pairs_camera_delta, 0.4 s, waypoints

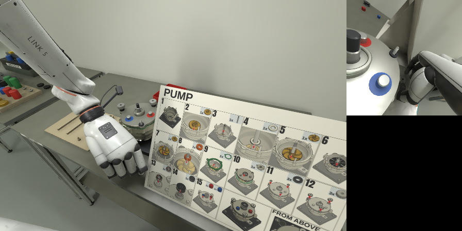R -133 167 515, 9 80 59, 72 36 -59, 19, tips 24 37 155, 24 95 156, 9 61 105, -14 57 94, -30 55 85. Camera 1321, -5 -77 -63

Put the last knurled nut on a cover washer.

position x=+1 y=+9 z=+7 rotation rx=+0.1 ry=-0.1 rz=+0.0 grip=+1 thumb thumb_x=+0 thumb_y=+0 thumb_z=+0 index index_x=+1 index_y=+0 index_z=+0 middle middle_x=+0 middle_y=+0 middle_z=+0 little little_x=+0 little_y=+0 little_z=+0
